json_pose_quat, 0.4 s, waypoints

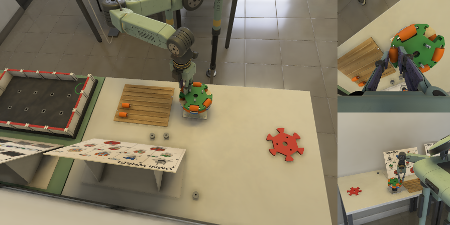R 655 31 118, 0 0 -100, 50 87 0, 22. Base. Camera 1153 135 838, -45 -18 -88, -17 98 -12
{"arm": {"position": [0.655, 0.031, 0.118], "rotation": [0.002, -0.259, -0.966, 0.000], "gripper": 0.022}, "base": [0.000, 0.000, 0.000]}

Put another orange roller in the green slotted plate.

{"arm": {"gripper": 0.037}}
